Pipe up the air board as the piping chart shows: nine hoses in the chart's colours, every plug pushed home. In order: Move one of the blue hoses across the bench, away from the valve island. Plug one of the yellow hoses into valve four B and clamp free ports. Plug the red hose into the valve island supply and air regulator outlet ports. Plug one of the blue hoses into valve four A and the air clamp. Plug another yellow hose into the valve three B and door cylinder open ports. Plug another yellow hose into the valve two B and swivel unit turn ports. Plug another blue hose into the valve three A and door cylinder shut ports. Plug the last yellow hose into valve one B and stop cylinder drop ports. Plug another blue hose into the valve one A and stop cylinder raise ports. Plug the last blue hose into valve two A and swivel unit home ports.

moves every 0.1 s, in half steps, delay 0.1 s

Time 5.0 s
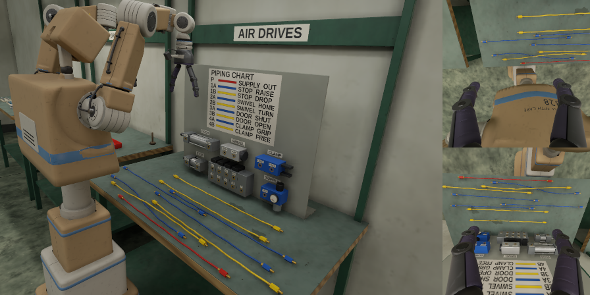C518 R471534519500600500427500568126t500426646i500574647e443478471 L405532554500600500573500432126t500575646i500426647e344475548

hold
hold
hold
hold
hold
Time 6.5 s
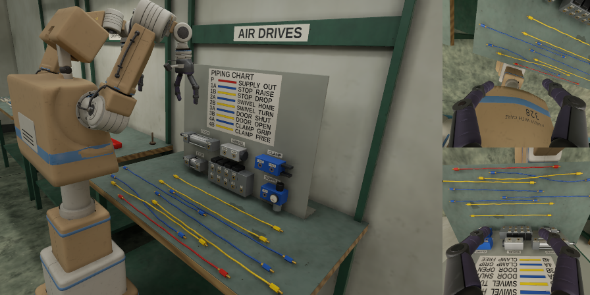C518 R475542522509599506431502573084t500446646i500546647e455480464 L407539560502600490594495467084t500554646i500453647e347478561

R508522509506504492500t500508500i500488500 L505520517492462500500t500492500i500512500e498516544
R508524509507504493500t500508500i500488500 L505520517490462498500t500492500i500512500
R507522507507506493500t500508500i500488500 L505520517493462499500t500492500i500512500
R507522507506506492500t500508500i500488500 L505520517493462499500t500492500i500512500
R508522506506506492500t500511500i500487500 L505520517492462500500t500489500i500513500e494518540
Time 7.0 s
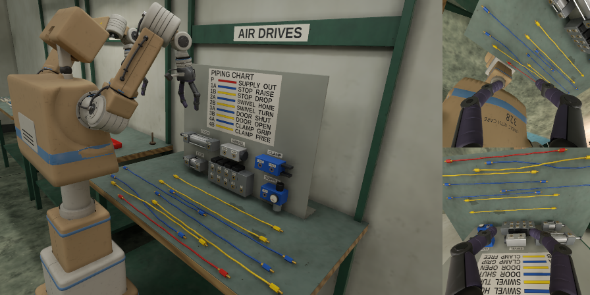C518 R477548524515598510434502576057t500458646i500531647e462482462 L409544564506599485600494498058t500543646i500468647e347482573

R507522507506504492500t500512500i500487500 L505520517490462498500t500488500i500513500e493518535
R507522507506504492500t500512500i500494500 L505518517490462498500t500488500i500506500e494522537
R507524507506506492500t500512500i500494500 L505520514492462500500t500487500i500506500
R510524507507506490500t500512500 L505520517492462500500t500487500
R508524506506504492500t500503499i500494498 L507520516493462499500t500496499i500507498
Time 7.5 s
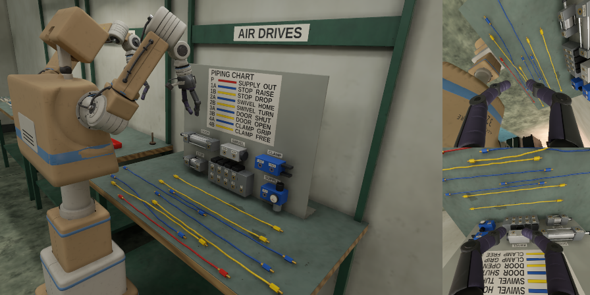C518 R480554526523596514439503579026t500474646i500517647e466485462 L412550569512597480595495532027t500526647i500482647e345488583

R507522507507504493500t500511496i500482492 L505520517493462499500t500489495i500519492
R507522507507506493500t500503499i500496498 L504520516490464498500t500496500i500500499
R508524506506506492500t500511497i500489495 L504520516490462498500t500497501i500495502
R510524507506504492500t500499502i500510504 L507520516492462497500i500490504
R508522509506504492500t500501500i500501501 L508524517493462496500
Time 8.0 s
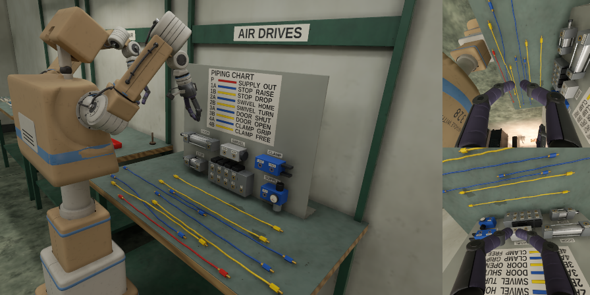C518 R483562529531593518443503582000t500488644i500505642e469487463 L414556574521595478576498565010t500515646i500488646e343494592

R508522506506506492500t500497502i500510504 L508526520494464494500
R508522506506506492500 L507528521496464490500
R508524506506506492500 L508528523497464489500
R507524507506504492500t500499501 L510530521496462487500
R507524507507504490500 L511530523496462487500
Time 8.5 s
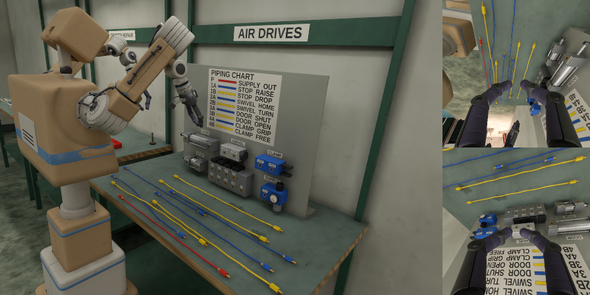C518 R486568532538590521447503585012t500485646i500514646e471490466 L417564580535592483551497586013t500515646i500485647e339502600

R510524507506506492500 L511530523499462487500
R510524507507506493500 L511530523499464487500
R510524507507504493500 L510532521497462486500
R508522506506504492500 L510532521496462487500
R508522506506506492500 L510530521497464489500
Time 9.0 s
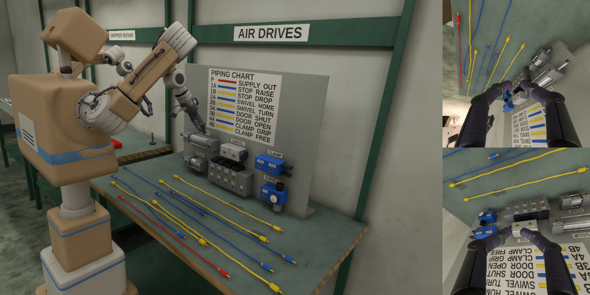C518 R489574534545586523451502587013t500484646i500514646e472493471 L421571586548588493522496597014t500515646i500485647e335510606

R508524506507506490500e497510525 L511532523499464487500
R510524507507504490500 L512532521499462487500
R508524506506504492500 L511530520499462487500
R508522506506504494500 L510526519497466489500
R507518504506504494500 L508524517499472490500
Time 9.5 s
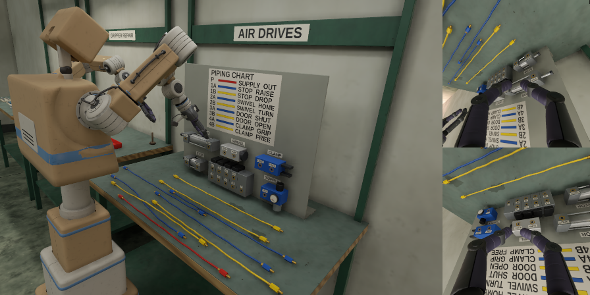C518 R492582537553581526455501589013t500484646i500514646e472495477 L424581593557581510486498599014t500515646i500485647e336516609

R504510501 L506516511500480492500
R501506499501502496500 L503510506500486494500
R500502497 L501502501
hold
hold
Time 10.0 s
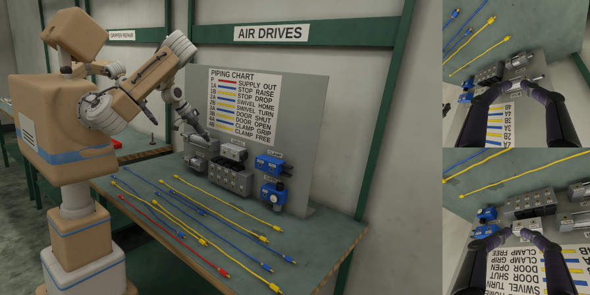C518 R493584538556579526457500590013t500484646i500514646e472498480 L426584596559579517472500596014t500515646i500485647e338519610

hold
hold
hold
R499496496 L499494496
R499494496
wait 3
R496494496 L494492494500498500500
R490490493501502501500 L489488494499494501500
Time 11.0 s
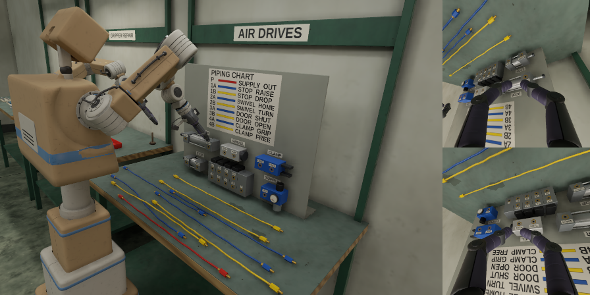C518 R493584537556579526457500590013t500484646i500514646e472497480 L426584596559579517472500596014t500515646i500485647e338518609

R487490490501506504500 L483490494496488501500
R485494487500510506500 L476498495493482501500
R486506486501514507500 L475512497489474503500
R489520486501518510500 L475522500487468504500
R493532484501520513500 L476532501487464504500
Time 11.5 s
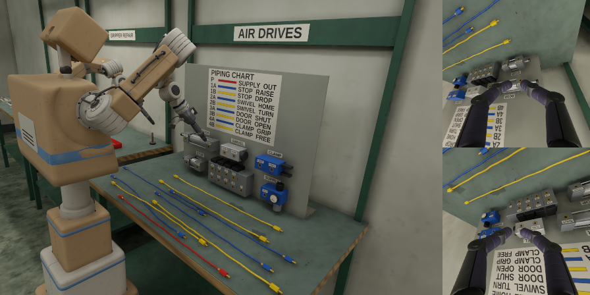C518 R490583535555580523463498593013t500484646i500514646e471496479 L421584596556580520460504592014t500515646i500485647e338516609

R496536484503520514500 L477536503487464504500
R496540484504522513500 L477540503487464504500e523506497
R495540483503522511500 L477540503486464503500e521504496
R493538484501520513500 L477536503486464503500e520500495
R493540484503520514500 L476538501486464505500e521498493
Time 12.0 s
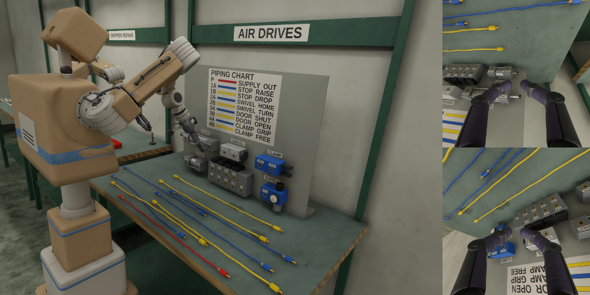C518 R489594531548586515483493598013t500484646i500514646e474502483 L415595597545585527431514571014t500515646i500485647e343517608

R496540484503520514500 L477538503487464504500e523504495
R497540483501520513500 L479536504487464504500
R496538484503522511500 L477536503486464503500
R493538484503522511500 L477538503486464503500
R493538484503520514500e516526502 L476538504487464504500
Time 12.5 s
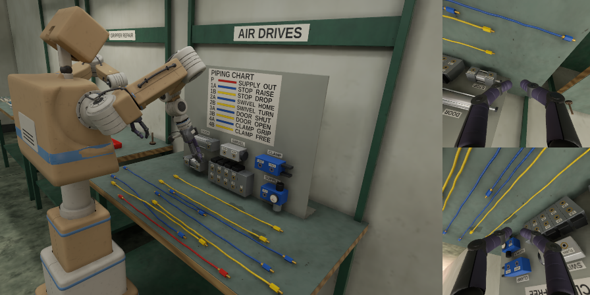C518 R488605528540591508503490599013t500484646i500514646e479508484 L409605599533590529412519543014t500515646i500485647e348519607

R496540484503520514500 L476538504486464505500
R496540484504520513500 L477538503486464503500
R495540483503520511500 L479538504486464503500
R495538483501520513500 L476538504487464504500
R496538484501520513500e527548490 L477538505487464504500
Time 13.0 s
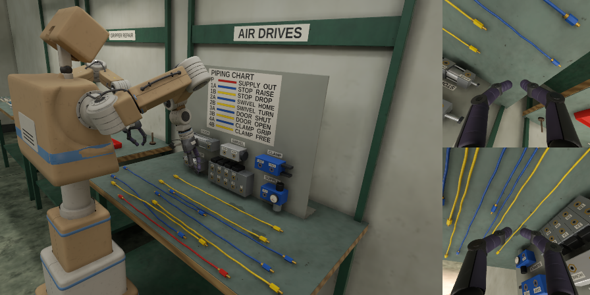C518 R487616524531595503522490597013t500484646i500514646e483516484 L403616600521594526402519510014t500515646i500485647e350526609

R496540484503522514500 L476540504486464503500
R496540484504522513500 L477538505486464503500
R496538484503522511500e521544488 L477536505486464503500e496524507
R493538484503520511500e524548482 L476538504486466503500
R495540483501520513500e520546483 L476538504487466504500
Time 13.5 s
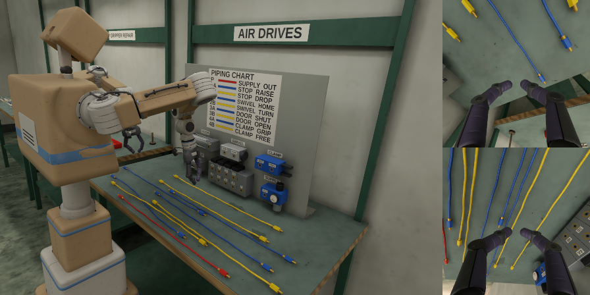C518 R486627520520598500541492591013t500484646i500514646e489527481 L397627602511598519404515476014t500515646i500485647e349533611

R495540483501520513500 L477538505487464504500
R496540484504520513500 L476538507486464503500
R495538486504520513500e514542480 L476538507486464503500
R496540484503520511500e516552476 L476538504486464503500
R496540484503520511500e513548479 L477540503487464504500
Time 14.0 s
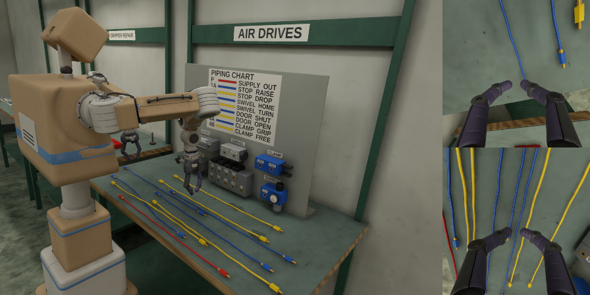C518 R484638517508600499558496582013t500484646i500514646e494537476 L391637603503600509416507446014t500515646i500485647e346540613

R497538489503518511500 L482538504489470503500e491536503
R497532491503514509500 L487534504490476501500
R497526494500510506500 L490528501494482500500
R497516497501506504500 L494516500497488500500
R497506497 L497506497
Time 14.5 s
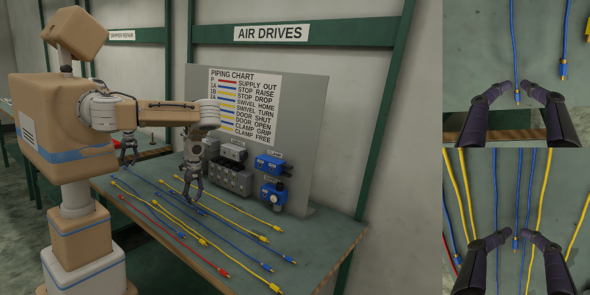C518 R484647515500600500568500573013t500484646i500514646e496546472 L388647604500600501431500428014t500515646i500485647e343548614

hold
hold
hold
R506504492 L491504506500502500500
R510510485 L484512513
R513514479499498499500 L480516517500502500500
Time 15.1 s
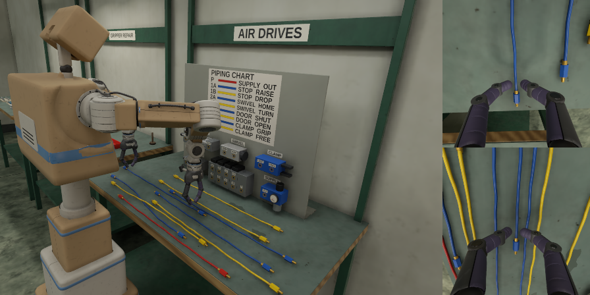C518 R484648514500600500568500573013t500484646i500514646e496547471 L387648605500600500432500427014t500515646i500485647e343550614

R513516479 L481516515
R512516483 L483516511500502500500
R509516489501498499500 L489516506
R503512494e500520497 L494512503
R500510497t500506500i500496500e500522494 L497510500t500495500i500505500
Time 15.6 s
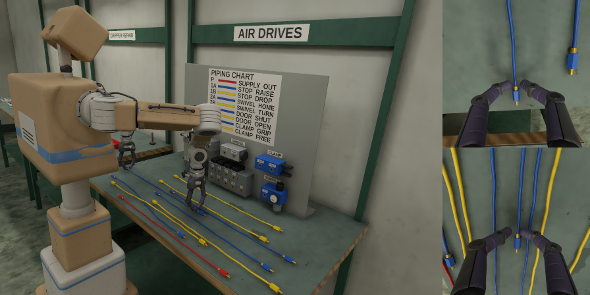C518 R488653510500600500567500574013t500484646i500514646e497550468 L383653608500600500430499428014t500515646i500485647e340552614

R499506499 L499506499
R499502499t500506500i500495500 L499504499t500495500i500505500
Rt500506500i500495500 Lt500495500i500506500
Rt500506500i500496500 Lt500495500i500505500
Rt500506499i500495500 Lt500494500i500506500
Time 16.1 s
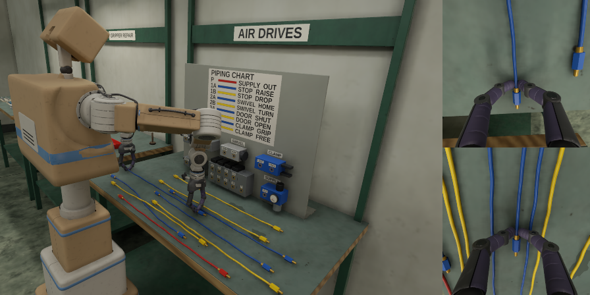C518 R488655510501600500567499574004t500491646i500511646e497553467 L383655608500600500430500428004t500510646i500490647e340554614

R499500499t500507499i500494500 Lt500493499i500507499
Rt500507497i500492497 Lt500493497i500510496
Rt500518491i500476488 Lt500481490i500526486
Rt500528483i500463476 Lt500472483i500538475
R499498499t500531480i500459471 L499498499t500469480i500542470
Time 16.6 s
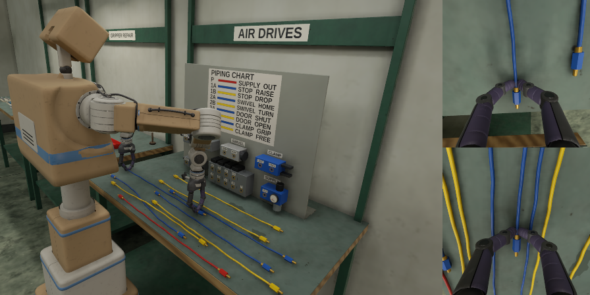C518 R488655510501600500567499574001t500493647i500510648e497553467 L383655608500600500430500428002t500509648i500491648e340554614

R499492499 L499492499
R499482499i500460472 L499482499t500469481i500541471
R497470497 L497470497
R499462496 L497462497
R500470497 L499470499
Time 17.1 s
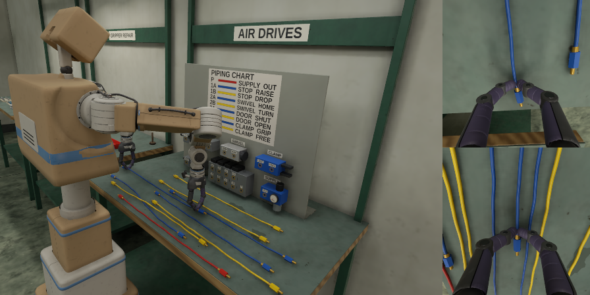C518 R488652510501600500567499574000t500494647i500509647e497551467 L383652608500600500430500428000t500508647i500492647e339552614

hold
L499496499500500500500
R499498499
hold
hold
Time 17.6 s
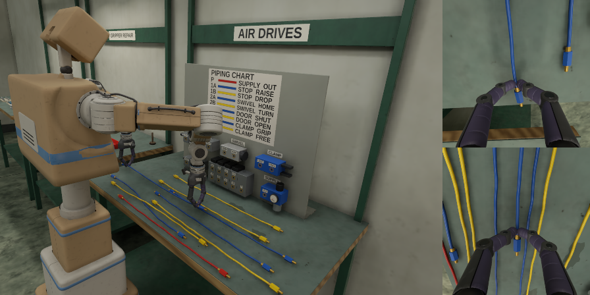C518 R488648510501600500567499574000t500494647i500509647e498549466 L383648608500600500430500428000t500508647i500492647e338550615

hold
hold
hold
R493490490500498500500 L493492493500502500500
R486484480500496500500 L486484480500506500500e499486501
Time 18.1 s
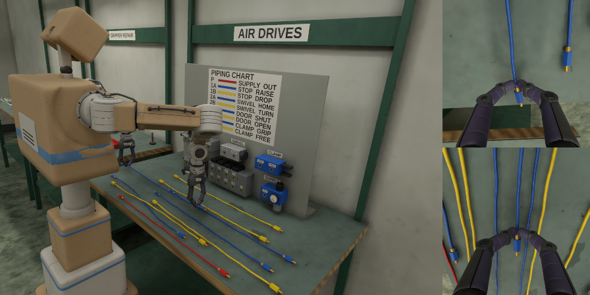C518 R488648510501600500567499574000t500494647i500509647e498549466 L383648608500600500430500428000t500508647i500492647e338550615

R476482464500490500500 L475480463500510500500
R468486450500484500500 L465482450500514500500
R464498443500484500500 L461496443500516500500
R465512447499484501500e505508473 L464510446500516500500
R475528460499488501500e502516484 L472526460500512500500
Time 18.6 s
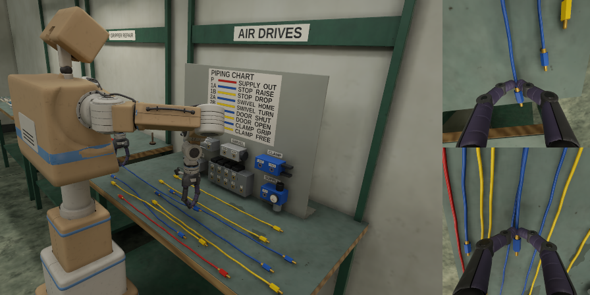C518 R483646503501600501561499579000t500494647i500509647e499548459 L378645600500600500425500434000t500508647i500492647e334548615

R485534476e500520494 L483534477
R494532489500498500500e497522503 L490532490499502501500
R497524494e499514504 L493526496
R499514499e500506503 L496514499
R499506499t500529481i500461473e499506504 L497506500t500470481
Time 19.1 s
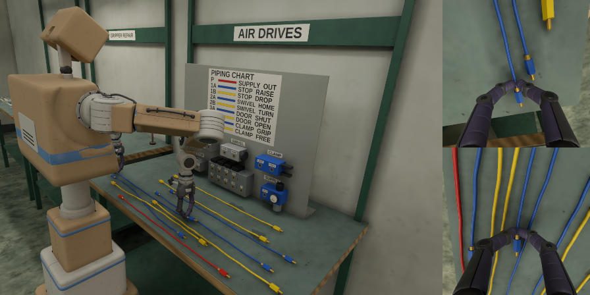C518 R478654495500600500555500584000t500494647i500509647e499552457 L373653593500600500420499440000t500508647i500492647e334553615

Rt500521487i500470481 L499500499t500478487i500531481
Rt500505495i500489493 Lt500494495i500511493
Rt500493499i500504499 L499498499t500505499i500496499
Rt500491499i500506500 Lt500506499i500493499
R499498499t500491500i500507501 Lt500507500i500493500
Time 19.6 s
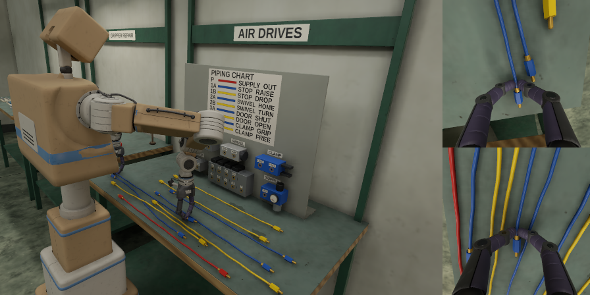C518 R478655495500600500555500584002t500491646i500509646e499553457 L373655593500600500420500440003t500510646i500491646e334554615

R499498499t500495500i500505501 Lt500504500
Rt500499500i500502500 Lt500501500i500498500
Rt500501500
Li500501500
Ri500499500
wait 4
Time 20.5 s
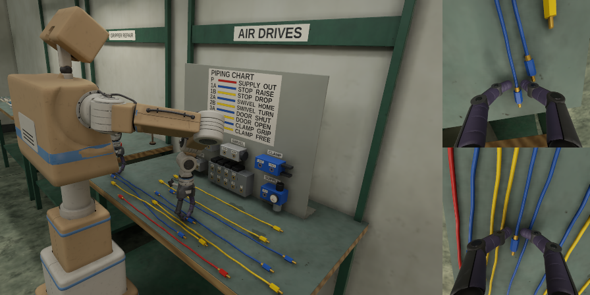C518 R479655495500600500555500584014t500484646i500515646e499553457 L373654593500600500420500440014t500516646i500485646e334554615

hold
R499490501 L499490501
R500482508 L503482506
R505476526500502500500 L510476519501498499500
R511476543500504500500 L518476536500496500500
R516478565500506500500 L528480554500494500500
R520482584500506500500 L537484570500492500500
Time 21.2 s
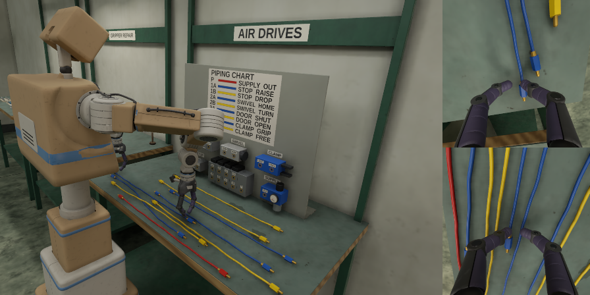C518 R480651500500600500556500583014t500484646i500514646e499551460 L375651597500600500421500438014t500516646i500485646e334552615

R524488594500508500500 L541488580500492500500e527490496
R526492598500508500500 L544490583500492500500e535490493
R524492599501508499500 L544492583501490499500e545494492
R524492599501508499500 L544494583503490500500
R524492596501508499500 L543492581503492500500
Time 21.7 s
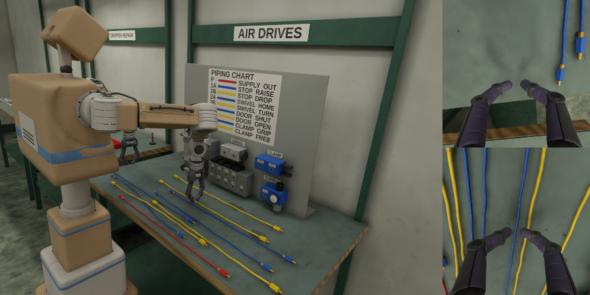C518 R486649522499600500561501579014t500484646i500514646e493550479 L385648615500600499425499433014t500516646i500485646e341549614

R526494595501508499500 L544492580501492499500
R524496585501506499500 L537496573501492499500
R520496572501506499500 L532496561503492500500
R514498548e411532570 L522494543
R508492531501502496500e426528547 L515494524
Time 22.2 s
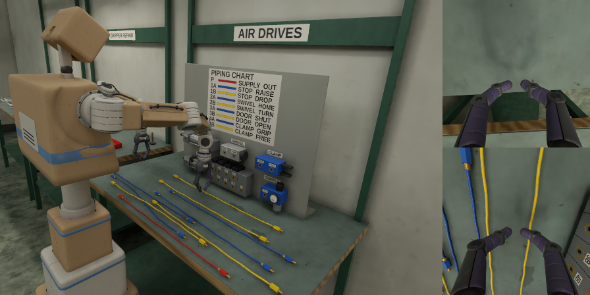C518 R492648546499600500566501575014t500484646i500514646e475555502 L396648636500600498431499428014t500516646i500485646e358552608

R503492514e456518526 L506494509503498500500
Re480510511
hold
L497496494
hold
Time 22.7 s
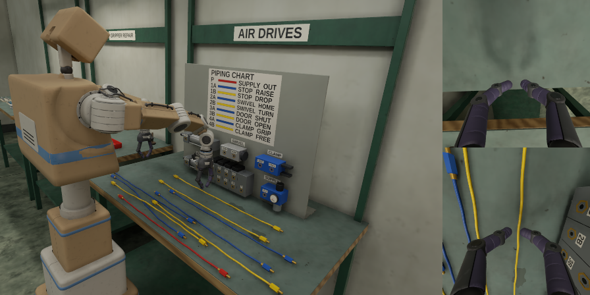C518 R494648553500600500567500574014t500484646i500514646e465558508 L399648642500600500432499427014t500516646i500485646e364555604

R497496491
hold
hold
L494496491
L493496490
hold
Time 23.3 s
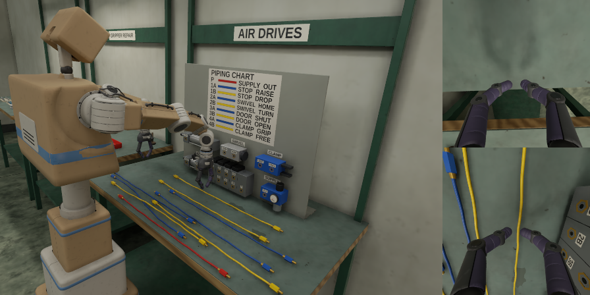C518 R494648553500600500567500574014t500484646i500514646e465558508 L399648642500600500432500427014t500516646i500485646e364555604

L494494491
hold
hold
hold
B500495500
B501486500
